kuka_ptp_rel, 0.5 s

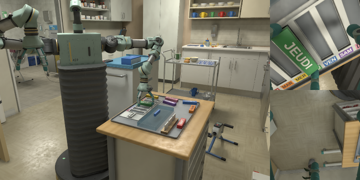R joints 104 53 -71 121 -123 143 107, 374 -253 392, 0 0 -100, 0 100 0, 142, tips 0 -82 147, 71 41 147, -71 41 147. L joints 41 93 -91 136 -149 53 -6, 233 391 44, 17 -11 -98, 61 -77 19, 117, tips 0 66 147, 59 -33 146, -57 -33 146. Torso joints 370. Base. Camera 1453 -160 584, -88 35 -31, 37 93 0

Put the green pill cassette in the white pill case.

L: PTP_REL {A1 -1.94, A2 3.17, A3 -1.92, A4 -5.17, A5 11.82, A6 -17.97, A7 -4.71}
L: GRIP(102.5)
L: SET_index({index_x -1.3, index_y 0.3, index_z 0.6})
